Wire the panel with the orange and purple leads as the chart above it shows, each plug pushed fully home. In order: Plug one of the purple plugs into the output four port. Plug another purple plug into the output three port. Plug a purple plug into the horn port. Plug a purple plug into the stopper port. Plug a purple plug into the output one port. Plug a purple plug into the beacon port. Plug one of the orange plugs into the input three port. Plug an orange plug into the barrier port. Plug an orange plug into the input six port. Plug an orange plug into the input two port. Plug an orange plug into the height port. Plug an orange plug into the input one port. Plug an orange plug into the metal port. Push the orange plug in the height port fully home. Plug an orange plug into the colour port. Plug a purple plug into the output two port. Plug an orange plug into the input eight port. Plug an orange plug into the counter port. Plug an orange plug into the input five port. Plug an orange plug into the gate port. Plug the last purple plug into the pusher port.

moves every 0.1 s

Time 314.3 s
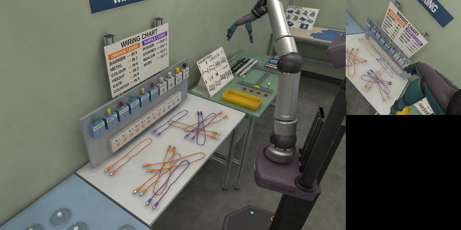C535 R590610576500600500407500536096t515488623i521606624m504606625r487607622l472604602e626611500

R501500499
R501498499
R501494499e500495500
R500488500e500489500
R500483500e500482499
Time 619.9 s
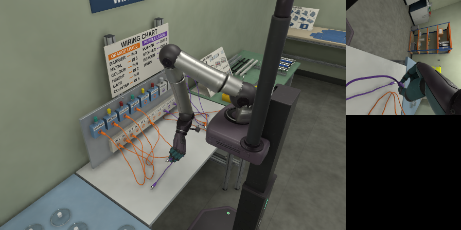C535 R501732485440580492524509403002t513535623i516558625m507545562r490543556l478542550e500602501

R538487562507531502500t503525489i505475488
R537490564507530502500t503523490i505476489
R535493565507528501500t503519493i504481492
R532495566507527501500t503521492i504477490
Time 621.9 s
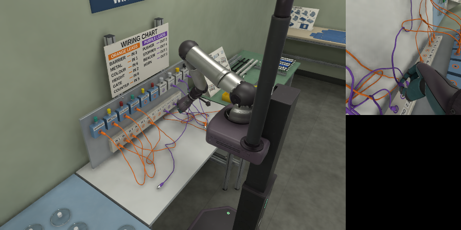C535 R515737601474573563433533434000t511537623i517558625m507545562r490543556l478542550e522613546

R481513529
R480513526
R479511525t506521492i504477490
R482510521t506522491
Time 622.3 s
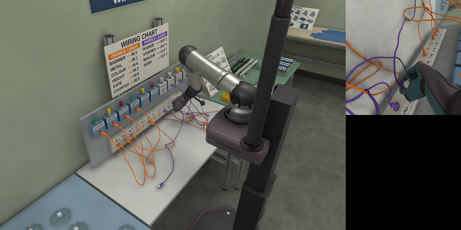C535 R508741610474573564433533434000t511536623i516558625m507545562r490543556l478542550e522620548

R486510517t505515495i503483494
R492507511t504511496i503486495
R495503507i502486495
hold
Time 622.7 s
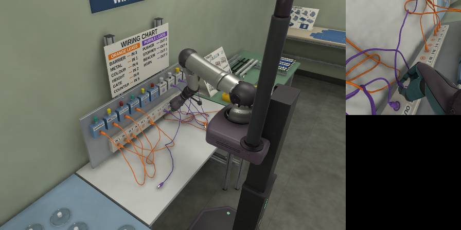C535 R505744614474573564433533434002t514535623i516558625m507545562r490543556l478542550e522625549

R499500500t501512497
hold
hold
hold
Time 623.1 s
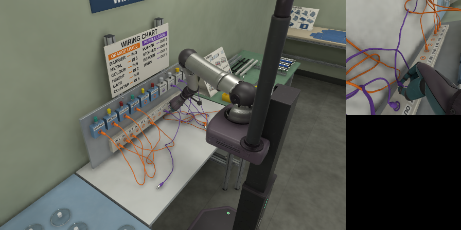C535 R504744614474572564433534434002t514535624i516558625m507545562r490543556l478542550e522625549

R500499499
hold
R500499498
hold
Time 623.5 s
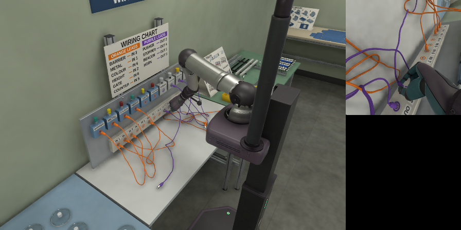C535 R504744614474572564433534434002t514535624i516558625m507545562r490543556l478542550e522625549

Rt500513496
hold
hold
R498498501499497498500
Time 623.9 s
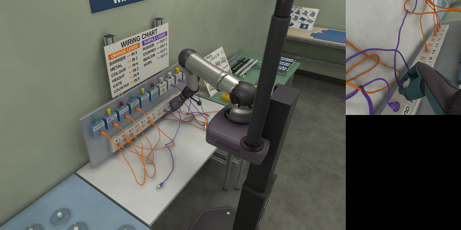C535 R504744614474572564433534434002t513535624i516558625m507545562r490543556l478542550e522625549

R496497503497494496500
R495497505497494496500
R495498506
R496499506
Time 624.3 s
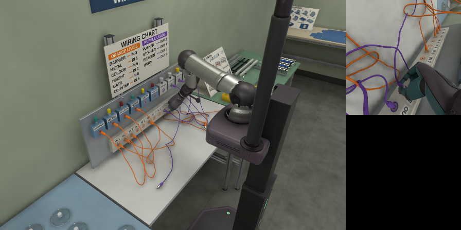C535 R502743616473575560438534430002t513535624i516558625m507545562r490543556l478542550e521626549

R496499505
R496498504
R495497504t500516494i503483493
R494498505t501519492i504480491
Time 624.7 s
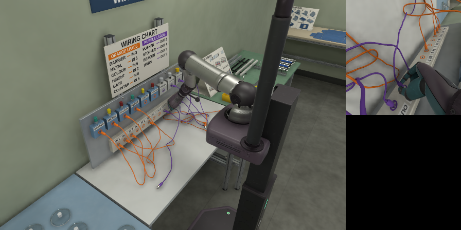C535 R501743617473576560438534429001t513535624i516558625m507545562r490543556l478542550e521627549

R494500505t501522491i504478490
R493501504t501525489i503476489
R493500502t502528487i502474487
R492498503t502529487i502472486
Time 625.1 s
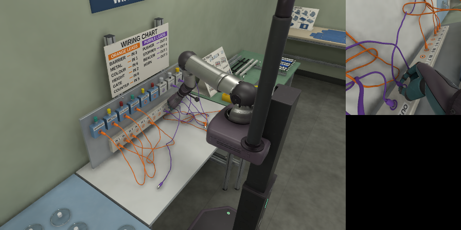C535 R501743617474576560438534430000t513536623i518557625m507545562r490543556l478542550e521628549

hold
R493498505
R494499505
R495500504
